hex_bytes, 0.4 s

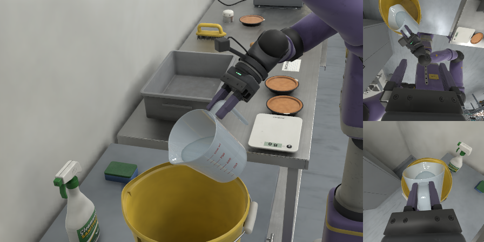R 44 486 794, -69 57 -45, -54 0 84, 22. L 81 240 883, 0 100 0, 29 0 96, 68. Camera 942, -3 54 84, 100 6 0

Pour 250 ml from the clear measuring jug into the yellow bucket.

8157F48317FB7767F6FEE800800800800800800000
